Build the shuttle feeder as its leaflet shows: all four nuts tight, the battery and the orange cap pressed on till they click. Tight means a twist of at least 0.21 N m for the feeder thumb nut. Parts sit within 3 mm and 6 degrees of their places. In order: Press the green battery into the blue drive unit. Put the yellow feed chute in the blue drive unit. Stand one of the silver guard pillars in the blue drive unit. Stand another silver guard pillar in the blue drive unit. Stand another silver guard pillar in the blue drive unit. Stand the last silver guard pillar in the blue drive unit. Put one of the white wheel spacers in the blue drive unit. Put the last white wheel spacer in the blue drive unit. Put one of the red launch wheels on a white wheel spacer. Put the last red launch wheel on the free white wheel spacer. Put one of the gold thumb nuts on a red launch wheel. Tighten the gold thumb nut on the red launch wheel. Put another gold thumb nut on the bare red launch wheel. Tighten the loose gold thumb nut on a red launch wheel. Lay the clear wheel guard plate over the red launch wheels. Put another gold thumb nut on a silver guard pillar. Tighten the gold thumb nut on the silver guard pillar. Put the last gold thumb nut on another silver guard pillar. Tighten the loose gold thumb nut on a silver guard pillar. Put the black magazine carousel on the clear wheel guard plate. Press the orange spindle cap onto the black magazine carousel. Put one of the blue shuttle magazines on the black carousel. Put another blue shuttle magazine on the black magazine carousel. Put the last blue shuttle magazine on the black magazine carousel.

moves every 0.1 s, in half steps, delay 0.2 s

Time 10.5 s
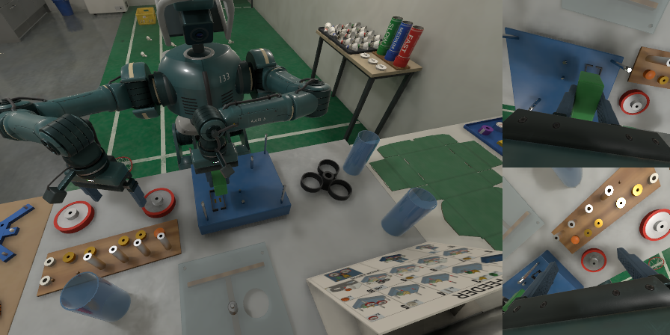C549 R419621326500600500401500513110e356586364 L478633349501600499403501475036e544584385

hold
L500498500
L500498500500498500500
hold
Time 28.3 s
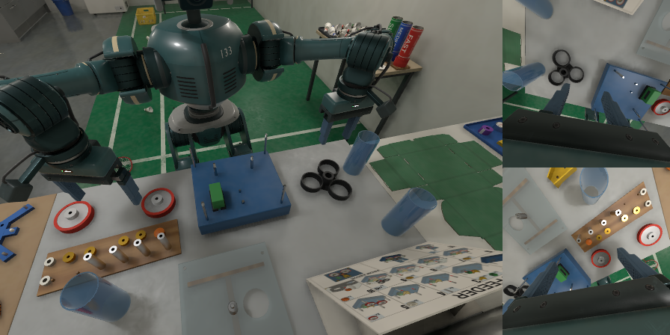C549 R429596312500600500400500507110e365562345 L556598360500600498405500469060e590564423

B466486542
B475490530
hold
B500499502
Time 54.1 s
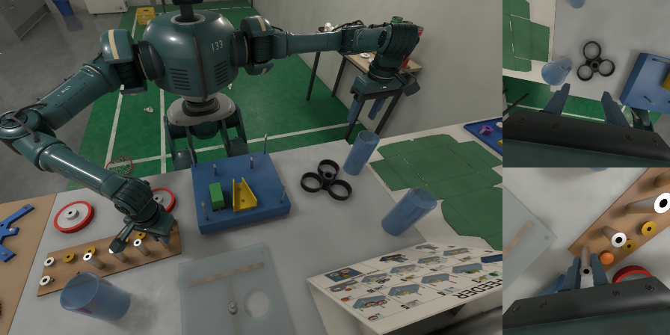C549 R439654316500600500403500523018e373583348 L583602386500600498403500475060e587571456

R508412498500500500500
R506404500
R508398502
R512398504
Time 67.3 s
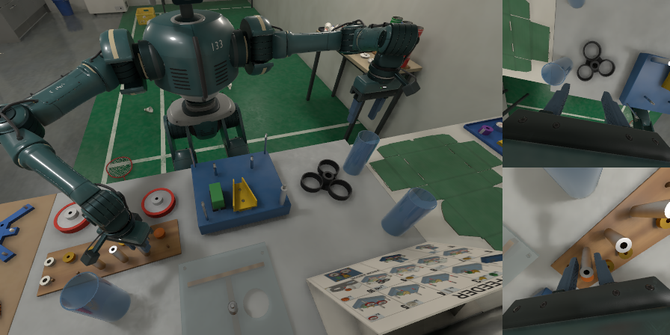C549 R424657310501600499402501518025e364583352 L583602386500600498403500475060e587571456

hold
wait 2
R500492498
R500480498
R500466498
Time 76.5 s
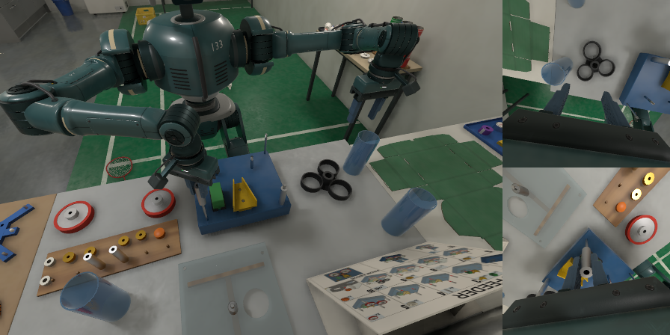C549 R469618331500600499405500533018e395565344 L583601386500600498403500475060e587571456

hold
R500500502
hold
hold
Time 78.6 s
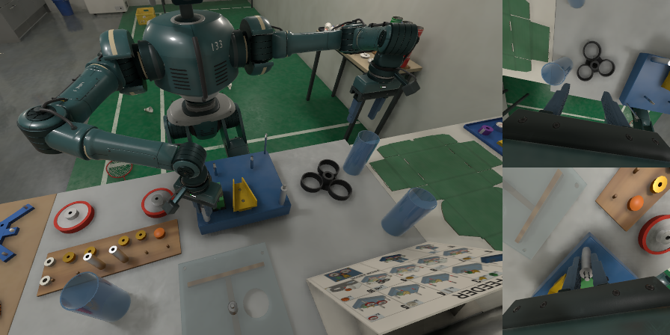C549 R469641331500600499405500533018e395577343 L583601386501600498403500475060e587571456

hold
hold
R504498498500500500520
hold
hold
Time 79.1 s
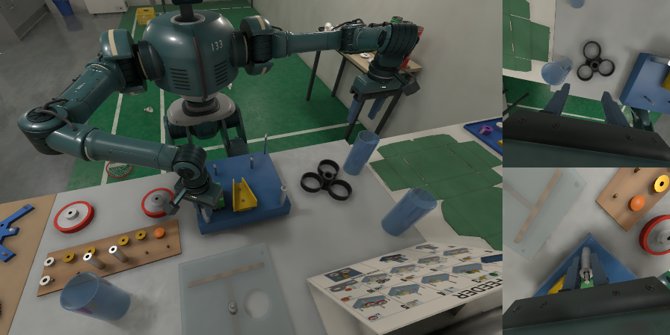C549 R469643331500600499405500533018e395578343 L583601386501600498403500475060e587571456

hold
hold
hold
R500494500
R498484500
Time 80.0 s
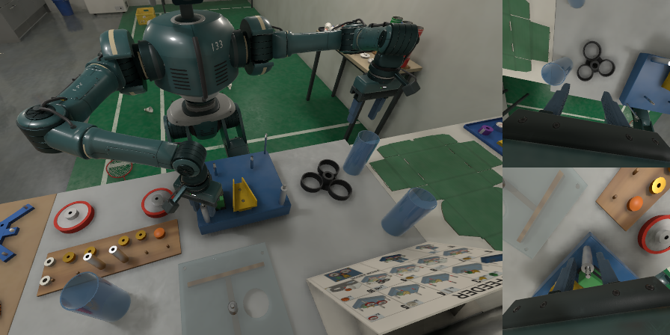C549 R469639330500600499405500533038e395576343 L583602386500600498403500475060e587571456

R480442495500498500500
R453458484500492500500
R429474471500486500500
R411490467500484500500
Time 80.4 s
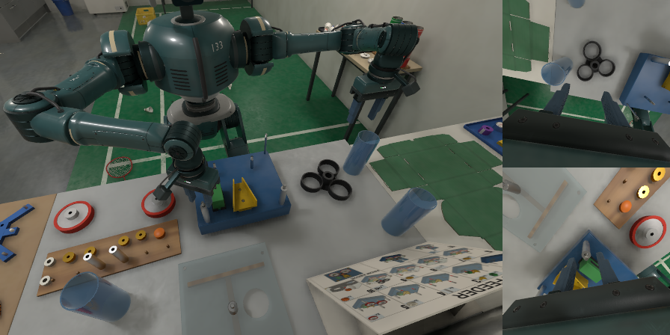C549 R468627330500600499405500532038e393569344 L583602386500600498403500475060e587571456

R403500464500482500500
R400502458502482500500
R400502454502484502500
R404502456500484502500e439502526
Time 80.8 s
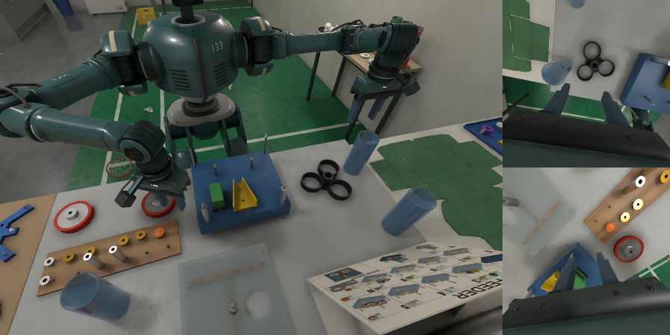C549 R453623325501600499403501523038e378569347 L583602386500600498403500475060e587571456

R408502458500484500500e447500526
R410500459500484500500
R417506465500484500500
R429514471498484500500
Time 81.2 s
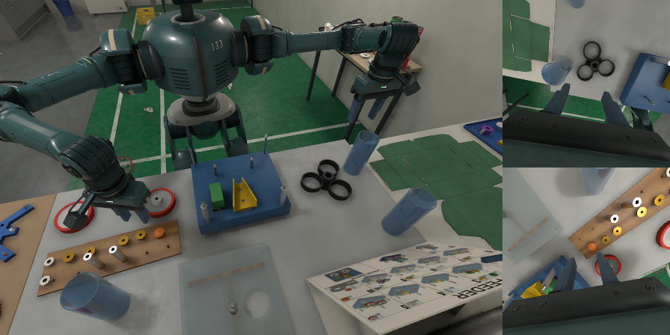C549 R430623314501600500400501509038e365570352 L583601386500600498403500475060e587570456

R443530478500488502500
R457546484
R472558489
R482566493
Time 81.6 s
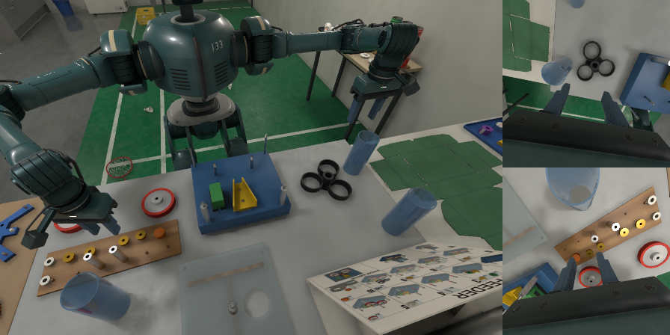C549 R416625308501600500400501499038e357573357 L583602386500600498403500475060e587571456

R486570497
R488570498
R492562498
R498552498
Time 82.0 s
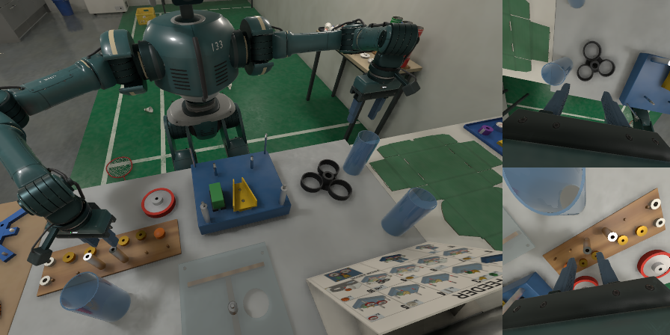C549 R410640306500600500400500498038e356577358 L583602386500600498403500475060e587571456

R502544498
R502540498e506506496
R500534498
R500522500
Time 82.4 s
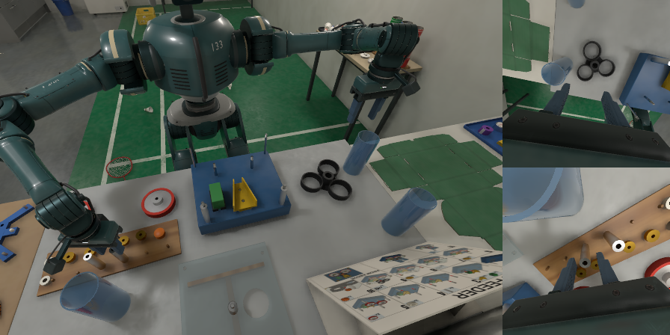C549 R409651306500600500400500498038e356582357 L583602386500600498403500475060e587571456

R500512502
hold
hold
hold
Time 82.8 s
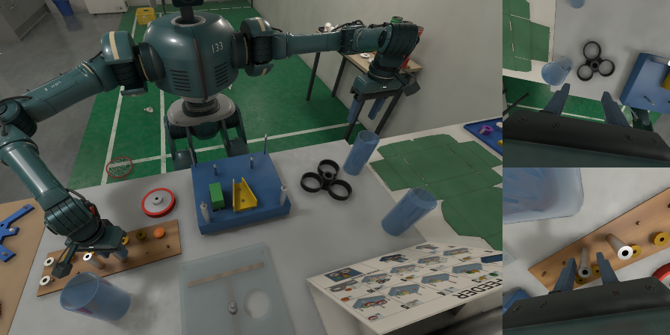C549 R409657306500600500400500498038e357582357 L583601386500600498403500475060e587571456

R502500500500500500462
R504500502
hold
hold
hold
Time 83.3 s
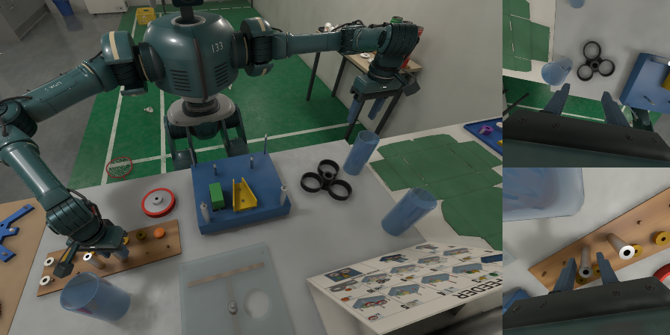C549 R409657306500600500400500498038e357583357 L583602386500600498403500475060e587571456

hold
hold
hold
hold
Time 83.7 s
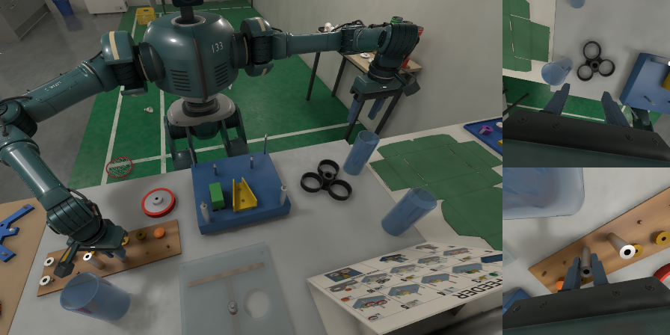C549 R409657306500600500400500498018e357583357 L583602386500600498403500475060e587571456

R500490498
R502480498
R502464498
R500450500
R498432500
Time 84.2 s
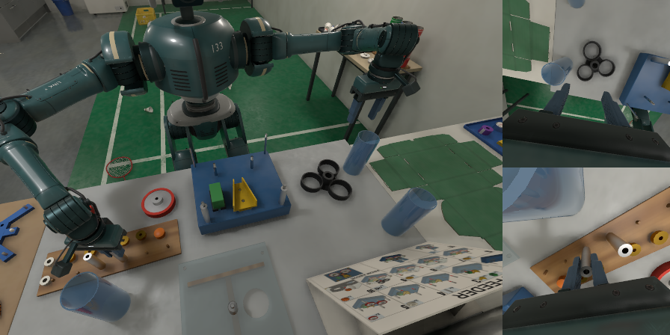C549 R410654306500600500400500498018e357582357 L583602386500600498403500475060e587571456

R498418502
R498404500500500500500
R498394498
R500392498
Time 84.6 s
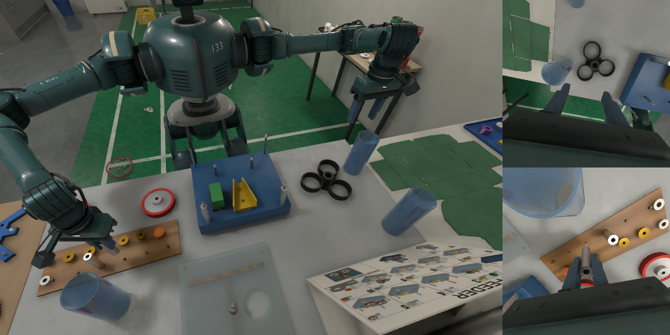C549 R409642306500600500400500498018e356578358 L583602386500600498403500475060e587571456

R506398502e506462500
R516412511e508464498
R527430525500502500500e508472498
R546454544500504500500e510480496
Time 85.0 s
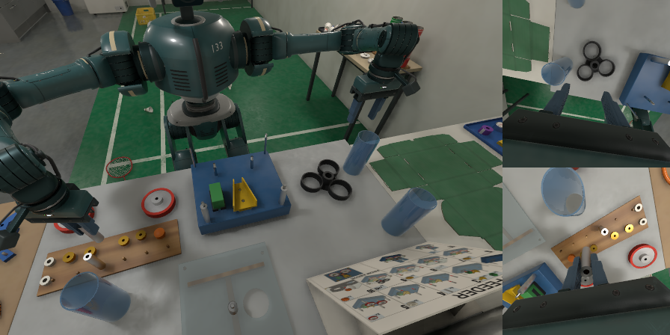C549 R410617306500600500400500498018e356571358 L583601386500600498403500475060e587571456

R562474558500506500500
R570486563500508500500
R575492565502508500500
R579494567502508500500
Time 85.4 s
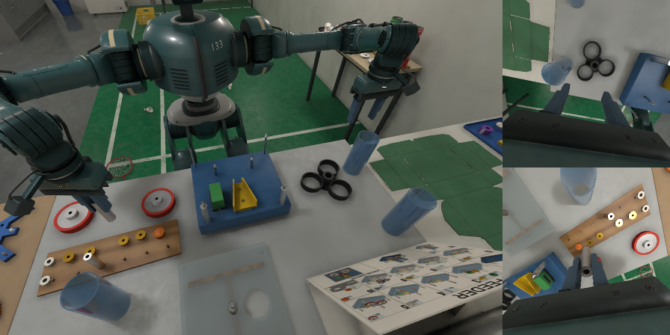C549 R420608316500600499400500502018e358566358 L583602386500600498403500475060e587571456

R583496569500508500500
R581498571500508498500e543482480
R577498573500506498500e547480482
R575496573502506500500e553480480
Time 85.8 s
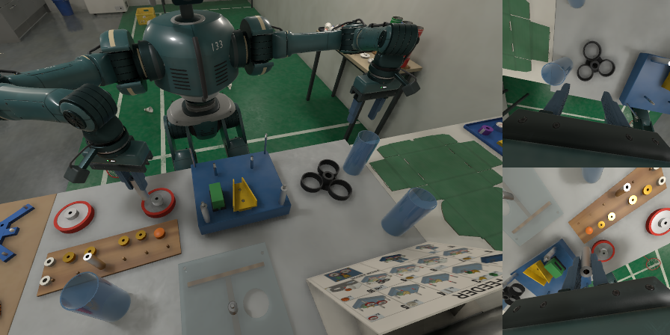C549 R437607330500600499400500508018e365564354 L583602386501600499403500475060e587571456

R577494573502508500500e561480480
R579492571502508500500e569478481
R579494569500508498500e573480483
R583494569500508498500e582478487
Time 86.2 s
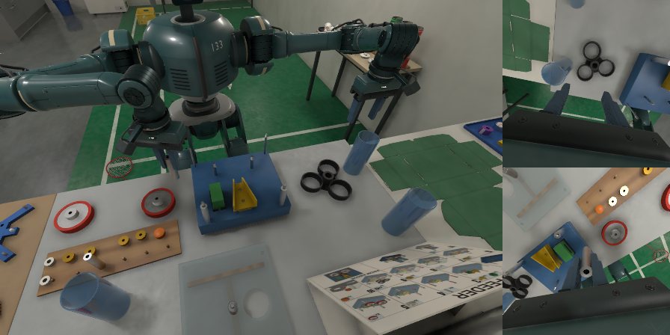C549 R453606345500600500401500513018e376559349 L583602386501600498403500475060e587571456

R583496571500506500500e588478493
R583498571502506500500e592480496
R581498571500508498500
R579498573500508498500
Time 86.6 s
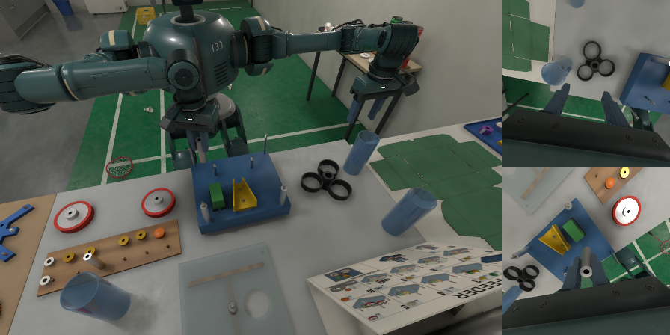C549 R470605360500600499402500518018e393555347 L583602386501600498403500475060e587571456

R579498573500508500500
R579496571502508500500
R579496569500506498500
R579492565500506498500
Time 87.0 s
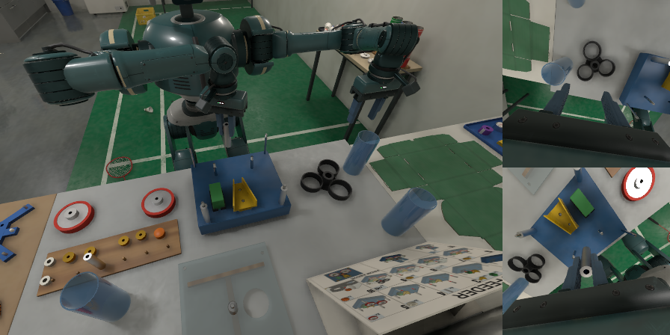C549 R487605376499600500403500524018e414551348 L583602386501600499403500475060e587571456

R578492563500508498500
R577494567500508500500e584486549
R575498567500506500500
R562502560500506498500
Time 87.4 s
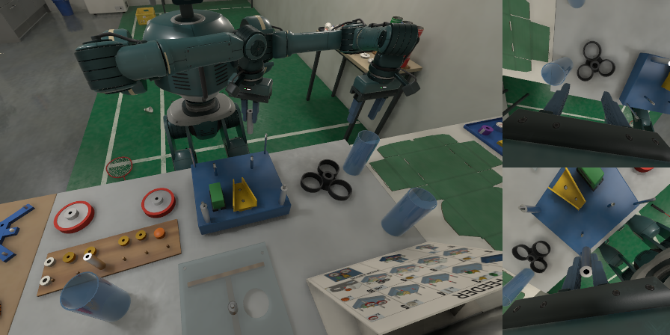C549 R503604389500600500404500529018e433549355 L583602386501600498403500475060e587571456

R546510546
R525518525
R510524508
R502524500
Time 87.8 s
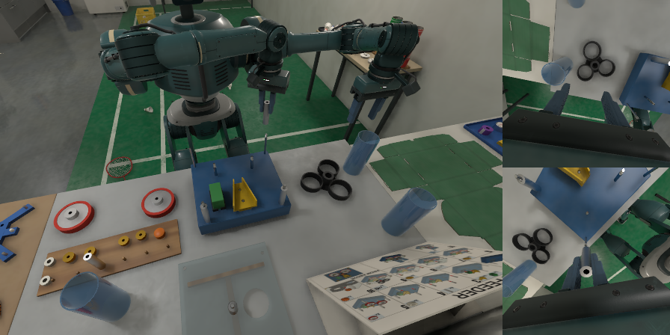C549 R514604400500600500405500532018e447548365 L583602386500600498403500475060e587571456

R500524498
R500520500
R500516500
R500512500
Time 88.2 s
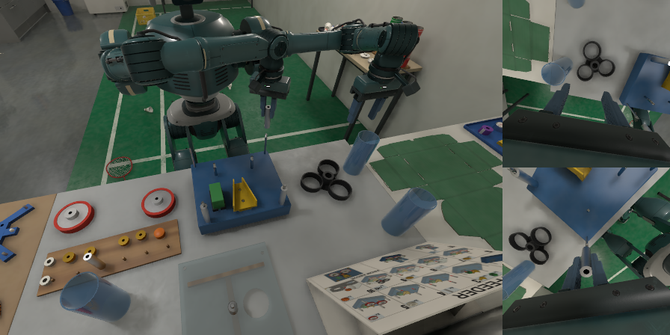C549 R515609401501600500405501532018e449550365 L583602386500600498403500475060e587571456

R500508500
hold
hold
hold
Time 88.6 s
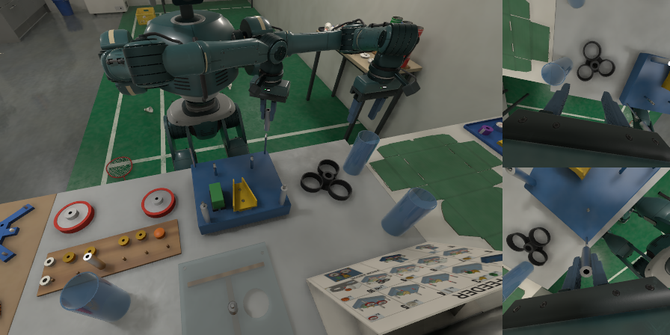C549 R515612401501600500405501532018e449552365 L583602386500600498403500475060e587571456

R500502500
R498504500
R500506502
R500506502
R502508502
R500508502
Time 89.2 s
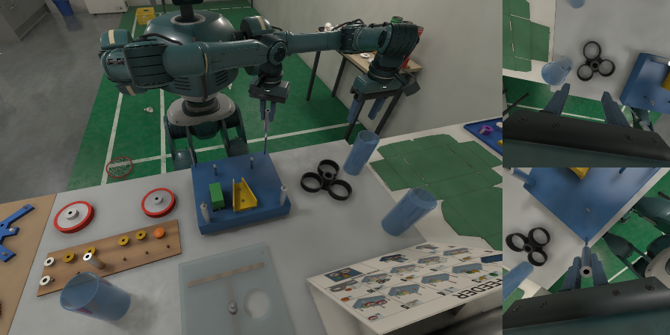C549 R515613401501600500405501532018e449552365 L583602386500600498403500475060e587571456

R500508500
R500508500
R500506500
R500506500
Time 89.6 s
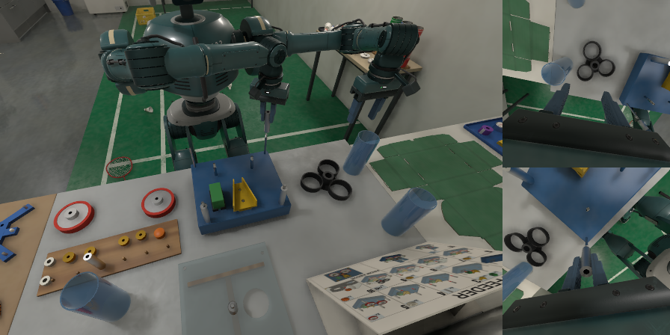C549 R515615402501600500405501532018e450553365 L583602386500600498403500475060e587571456

hold
R500502500
hold
hold
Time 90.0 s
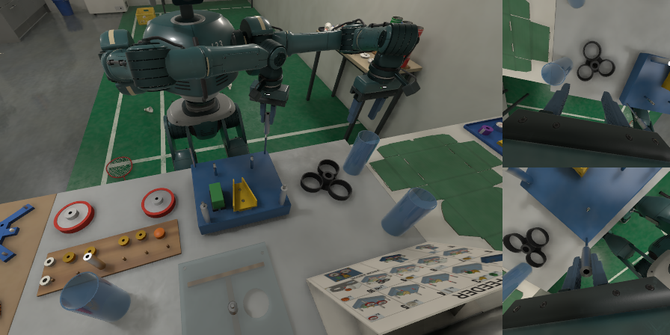C549 R515616402501600500405501532018e450553365 L583602386500600498403500475060e587571456

R500502500
R500502502
R500504502
R500504502
R500506502
R500504502
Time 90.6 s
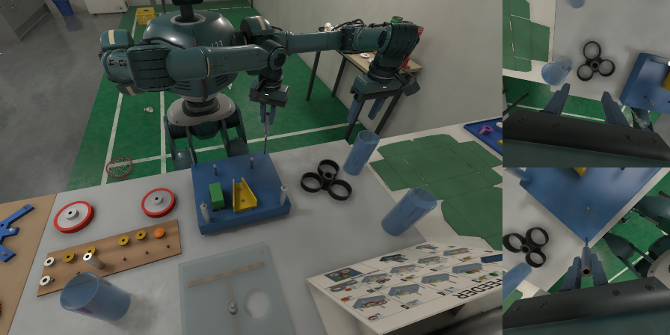C549 R516616402501600500405501532018e450554365 L583602386500600498403500475060e587571456

R500502502
hold
hold
hold
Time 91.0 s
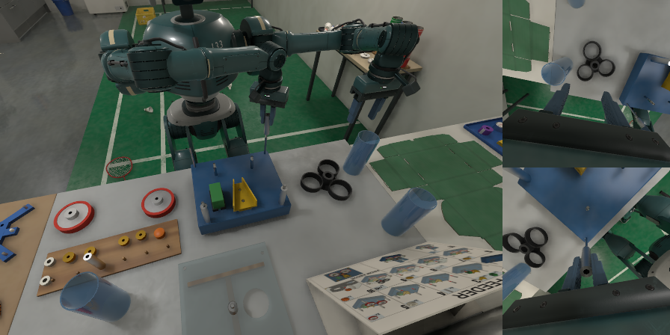C549 R515617402501600500405501532018e450554365 L583602386500600498403500475060e587571456

R500500500
hold
R498502500
R498504500
R498504500
R500504500
R500506498
hold
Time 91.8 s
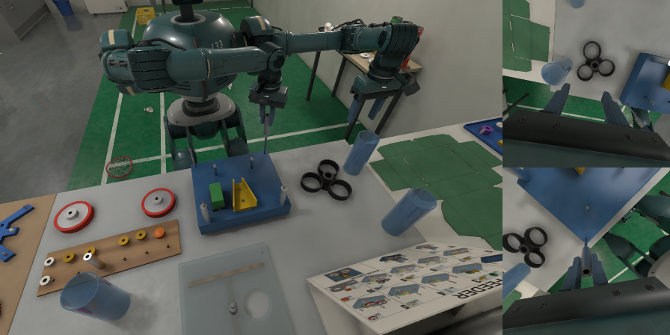C549 R515618402501600500405501532018e450554365 L583601386501600498403500475060e587571456

R500508498
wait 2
R502508498
hold
R502508496
R502506496
R504506496
hold
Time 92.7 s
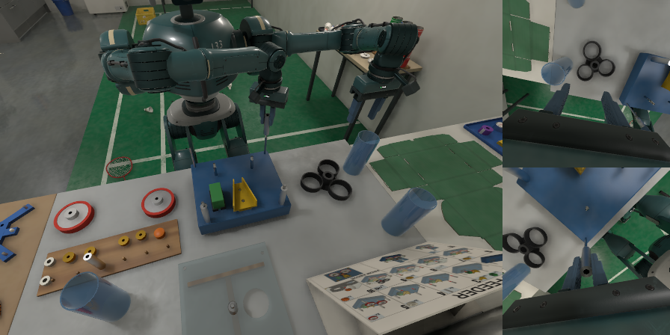C549 R515618402500600500405500532018e450554365 L583601386501600498403500475060e587571456

R502506498
hold
hold
hold
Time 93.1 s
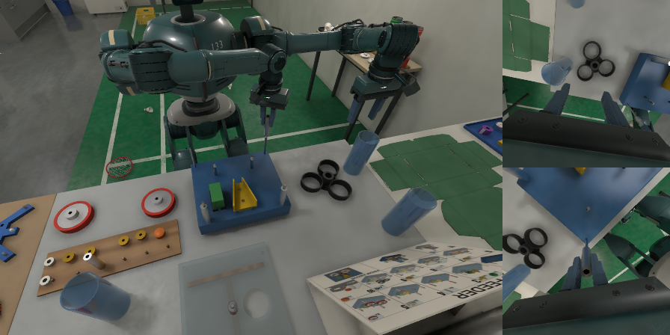C549 R516619402500600500405500532018e451555365 L583602386500600498403500475060e587571456

R502506498
R502514498
R502522498
R502528500
R502532500
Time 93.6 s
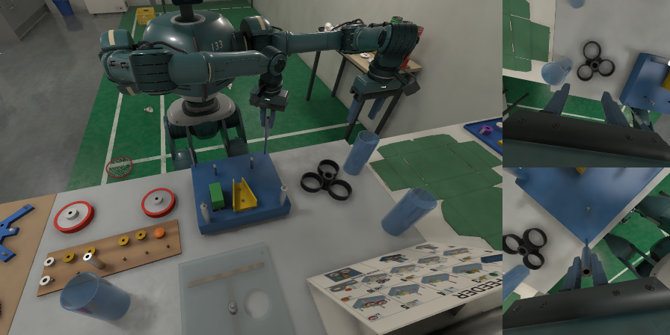C549 R516620402500600500405500532018e451555365 L583601386501600498403500475060e587571456

R502544500
R502556500500500500500
R502538502
R502532502
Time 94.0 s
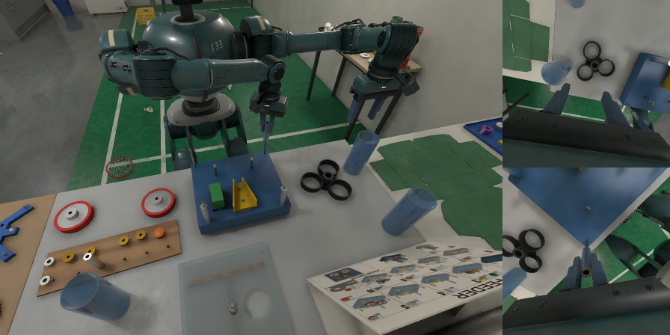C549 R516627402500600500405500532018e452558364 L583602386500600499403500475060e587571456

R502532502
R502532502
R502532502
R502532502
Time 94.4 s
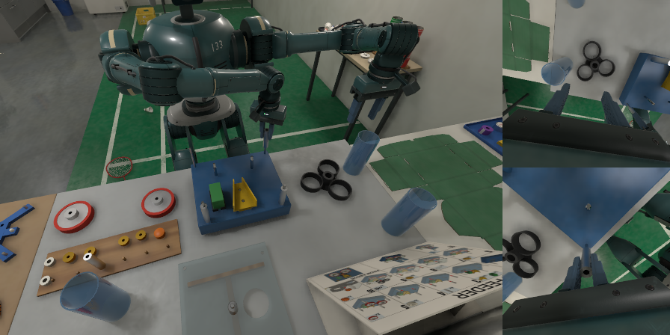C549 R516633402500600500405500533018e453562364 L583601386500600498403500475060e587571456

R502530504
R502524502
R500516502
hold
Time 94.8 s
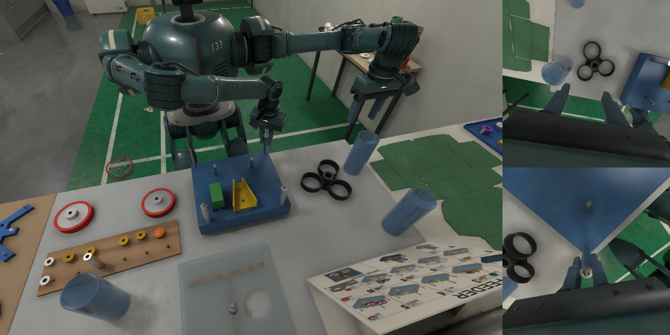C549 R516641402500600499405500533018e454565365 L583601386501600498403500475060e587571456

hold
hold
R502500502502500500520
hold
hold
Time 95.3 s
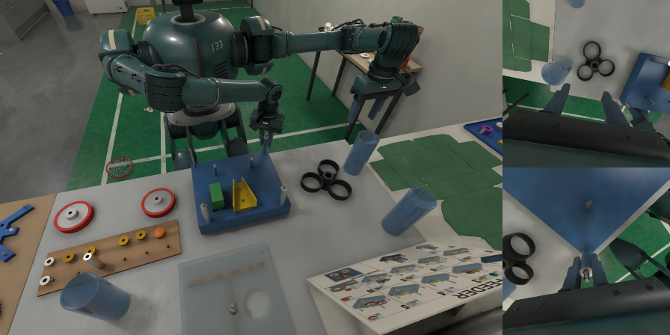C549 R516642402500600499405500533018e454566364 L583602386500600498403500475060e587571456

hold
hold
hold
R498494500
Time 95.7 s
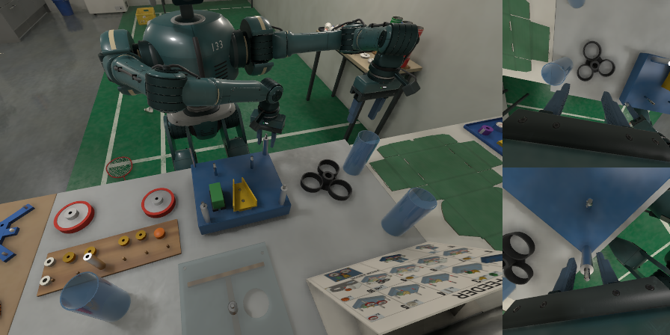C549 R516642402500600500405500533038e454566364 L583602386500600498403500475060e587571456

R500484500
R500466500
R502448500
R500436498
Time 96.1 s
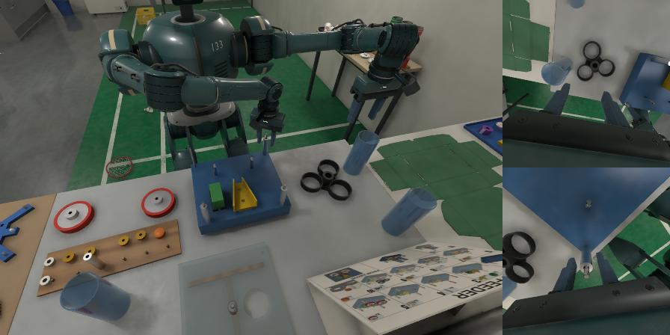C549 R516640402500600500405500533038e454566364 L583602386500600498403500475060e587571456

R496432496
R479442485
R455458466500496500500e451468472
R434476449500494500500
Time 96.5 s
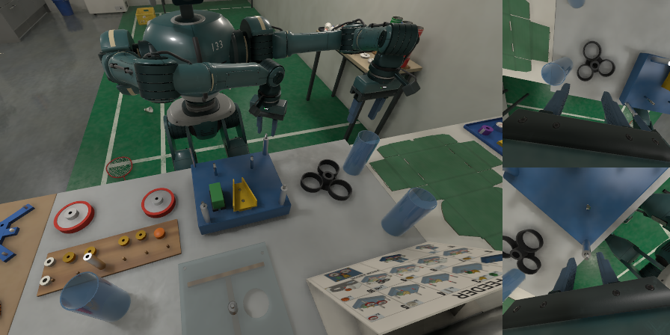C549 R515627402501600500405500533038e452560364 L583602386500600498403500475060e587571456

R421490435500494500500
R417498429500494502500
R417498429500492502500
R417498433500492502500
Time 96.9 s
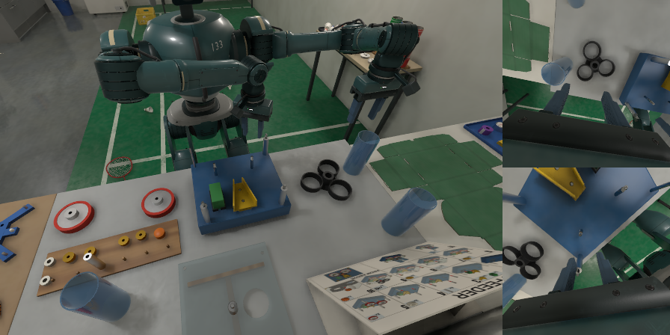C549 R501622390501600500404501529038e438555356 L583602386500600498403500475060e587571456

R415498435500494500500
R413500435498494500500
R411504433498492502500e395504488
R413506433500492502500e398506494
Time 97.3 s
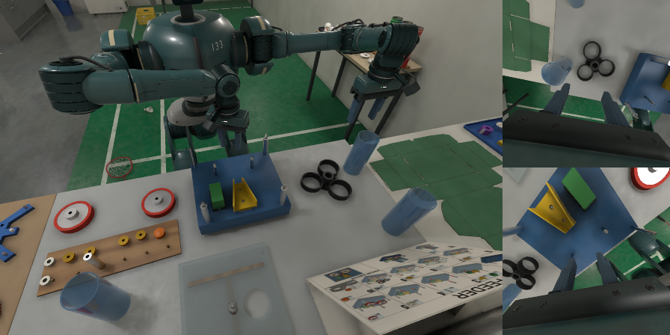C549 R484622376501600500403501524038e417555348 L583602386500600498403500475060e587571456

R415504435500494502500
R417502435500494502500
R417504435500494500500
R419502433500492500500
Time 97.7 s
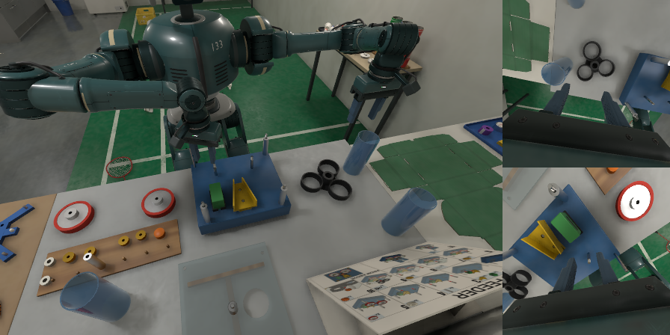C549 R465622362501600500402501519038e395557346 L583601386500600498403500475060e587571456

R419502433498492502500
R421500433498492502500e425510527
R419500433500492502500e429510531
R419500433500490500500e433514531
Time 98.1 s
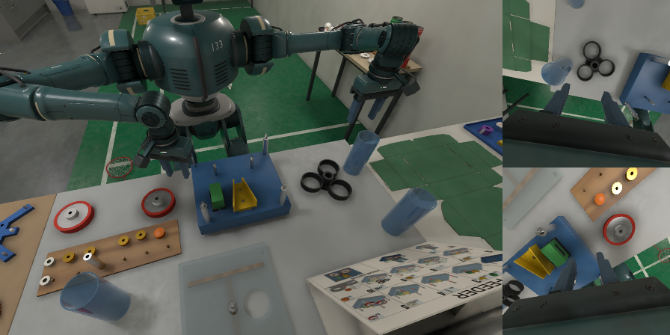C549 R450623350501600500401501514038e375561349 L583602386500600498403500475060e587571456

R417500435500488500500e439516530
R417500433500488500500e447514530
R419502429500490502500e457514528
R421502427498490502500e467512523
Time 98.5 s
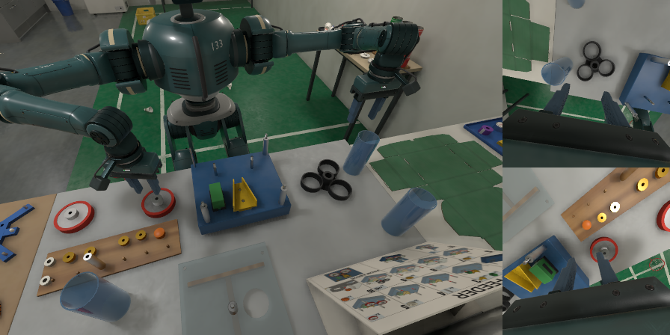C549 R433623336501600500400501507038e361564356 L583601386500600498403500475060e587570456

R425502425498488500500
R425502425500488500500
R423500427500488502500
R429502435498488502500
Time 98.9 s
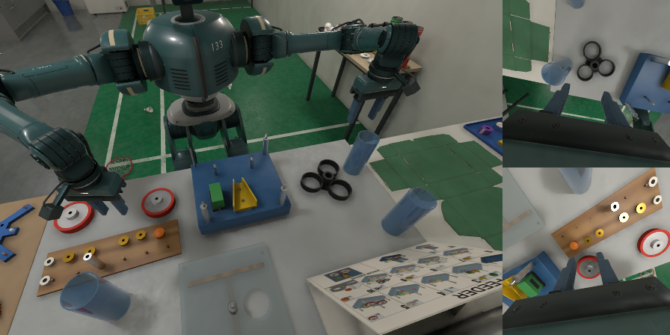C549 R417623320501600500400501499038e353567361 L583602386500600498403500475060e587571456

R438508444498490500500
R450520456500492500500
R461538465
R471556477
